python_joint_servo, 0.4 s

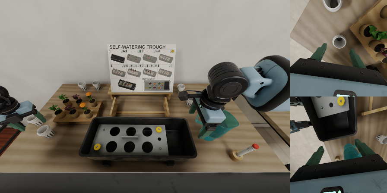R joints 112 52 -94 130 94 -89 -12, 350 -203 1041, 0 0 -100, 100 0 0, 99. L joints 118 83 -116 95 -89 76 -134, 397 547 949, -1 0 -100, 56 -83 0, 74. Torso joints 487. Base. Head 0 46. Camera 134 0 1411, 70 0 -72, 0 -100 0
right.servo_j([1.951, 0.912, -1.634, 2.273, 1.646, -1.548, -0.215])
right.gripper.move(0.099)
left.servo_j([2.051, 1.443, -2.032, 1.655, -1.560, 1.332, -2.345])
left.gripper.move(0.074)
torso.move(0.487)
base.move(0.000, 0.000, 0.000)
head.move(-0.001, 0.799)

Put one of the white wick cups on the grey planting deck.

left.servo_j([2.038, 1.442, -2.035, 1.659, -1.567, 1.310, -2.322])
left.gripper.move(0.075)
